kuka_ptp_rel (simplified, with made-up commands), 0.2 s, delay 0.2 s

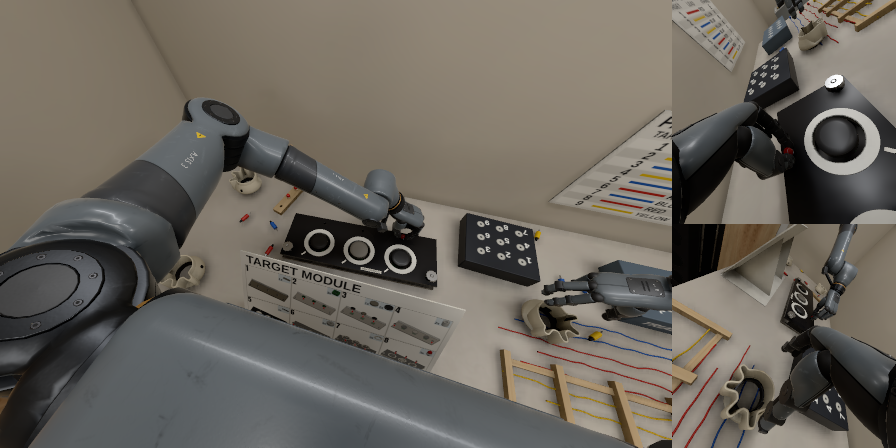R joints 45 103 -91 85 -24 64 53, 392 -470 133, 0 0 -100, 8 100 0, 96, tips 17 -13 122, 29 102 125, 6 107 125, -13 40 67. L joints 77 36 -103 98 65 -22 18, 511 -77 59, 0 0 -100, -28 96 0, 0, tips 17 -35 123, 24 -57 125, 6 -45 64, -14 -43 56. Torso joints 721. Base. Head 17 57. Camera 118 20 662, 52 16 -84, 29 -96 0

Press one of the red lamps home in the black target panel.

R: PTP_REL {A1 0.00, A2 -0.09, A3 -0.01, A4 -0.14, A5 0.02, A6 0.06, A7 -0.03}
L: PTP_REL {A1 0.24, A2 -0.06, A3 0.08, A4 0.04, A5 0.32, A6 -0.15, A7 -0.05}
L: GRIP(0.9)
L: SET_thumb({thumb_x -2.2, thumb_y 8.2, thumb_z 2.1})
L: SET_index({index_x 0.5, index_y -8.6, index_z 2.8})
